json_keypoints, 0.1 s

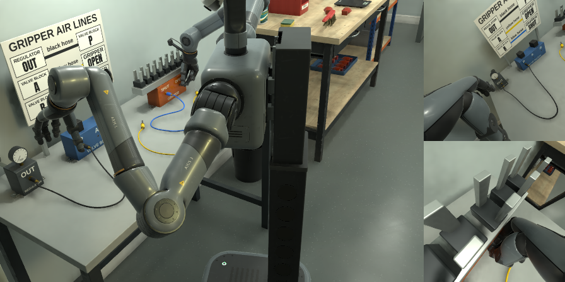R 385 -574 910, 28 45 -85, -16 -85 -51, 0, tips 16 44 122, 24 51 124, 6 48 123, -14 42 56. L 455 300 1138, 0 0 -100, -91 42 0, 96, tips 17 13 122, 29 -106 123, 6 -107 125, -18 -107 121. Base. Camera -123 1115 1687, 19 -83 -53, -98 -19 -6
{"right": {"points": [351.0, -628.1, 1011.2, 386.2, -565.1, 914.8, 383.0, -582.0, 904.7], "thumb": [16.1, 44.3, 122.1], "index": [23.8, 51.0, 124.5], "middle": [5.6, 47.8, 122.9], "ring": [-13.5, 42.4, 56.4]}, "left": {"points": [454.5, 300.0, 1258.4, 402.0, 324.8, 1138.5, 507.3, 276.1, 1138.4], "thumb": [16.8, 12.6, 122.0], "index": [29.1, -106.0, 123.5], "middle": [5.6, -106.9, 124.6], "ring": [-18.0, -107.0, 121.0]}, "base": [0.0, 0.0, 0.000]}

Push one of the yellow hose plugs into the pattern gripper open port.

{"right": {"points": [359.0, -632.8, 1012.1, 393.2, -569.1, 915.8, 390.3, -586.0, 905.6], "thumb": [21.1, 72.3, 107.1], "index": [22.9, 34.8, 115.9], "middle": [5.6, 35.8, 115.9], "ring": [-13.4, 42.4, 56.3]}, "left": {"points": [456.9, 298.4, 1257.9, 404.1, 323.3, 1138.1, 509.3, 274.7, 1137.7]}}
